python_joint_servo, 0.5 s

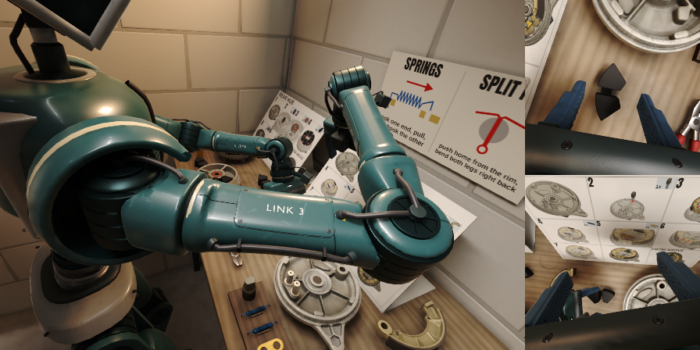R joints 89 49 -71 103 -107 93 51, 536 -229 1155, 42 0 -91, 0 -100 0, 102. L joints 59 -1 -68 74 -113 79 -33, 448 -143 945, -6 -42 -91, -99 14 0, 63. Torso joints 474. Base. Camera 11 -512 1454, 55 64 -54, 78 -62 7
right.servo_j([1.551, 0.854, -1.241, 1.803, -1.861, 1.619, 0.888])
right.gripper.move(0.102)
left.servo_j([1.027, -0.013, -1.185, 1.285, -1.976, 1.375, -0.579])
left.gripper.move(0.063)
torso.move(0.474)
base.move(0.000, 0.000, 0.000)

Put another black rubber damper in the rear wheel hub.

left.servo_j([0.989, -0.024, -1.213, 1.216, -1.990, 1.313, -0.639])
left.gripper.move(0.056)
